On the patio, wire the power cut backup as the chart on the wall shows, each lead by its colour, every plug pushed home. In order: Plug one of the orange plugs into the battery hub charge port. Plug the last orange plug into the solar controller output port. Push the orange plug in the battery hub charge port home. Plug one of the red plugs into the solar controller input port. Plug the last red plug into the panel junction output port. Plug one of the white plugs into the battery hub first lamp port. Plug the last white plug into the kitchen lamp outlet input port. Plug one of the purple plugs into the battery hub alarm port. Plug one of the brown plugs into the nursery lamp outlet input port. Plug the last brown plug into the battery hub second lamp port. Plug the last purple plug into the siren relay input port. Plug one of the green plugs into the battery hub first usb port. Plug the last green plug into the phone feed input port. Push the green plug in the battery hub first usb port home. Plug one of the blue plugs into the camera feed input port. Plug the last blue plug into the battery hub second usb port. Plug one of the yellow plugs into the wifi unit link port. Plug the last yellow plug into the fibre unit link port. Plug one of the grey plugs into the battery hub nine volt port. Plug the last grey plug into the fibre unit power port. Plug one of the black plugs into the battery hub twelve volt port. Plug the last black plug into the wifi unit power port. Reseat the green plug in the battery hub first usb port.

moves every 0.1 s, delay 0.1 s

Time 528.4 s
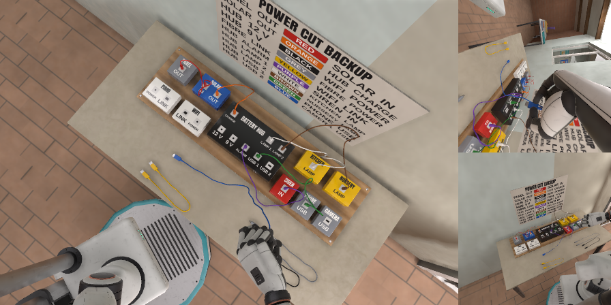C581 R525744231535570562420489558001t525551654i526582656m509564589r486561579l469559572e433663183

R528520478502506500500
R530519478502506500500
R531517479502505499500
R532517480502505498500
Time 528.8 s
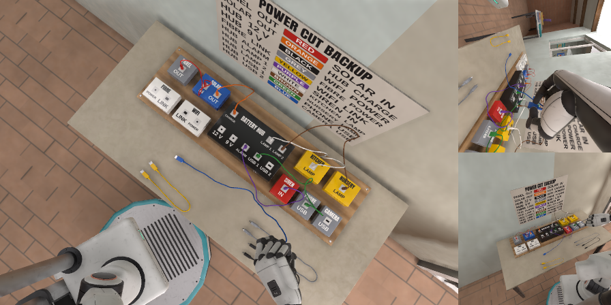C581 R538752221539568562425485564001t525551654i526582656m509564589r486561579l469559572e445669179

R532518481502505498500
R531518483502504497500
R530517483502504497500
R528516483501504497500
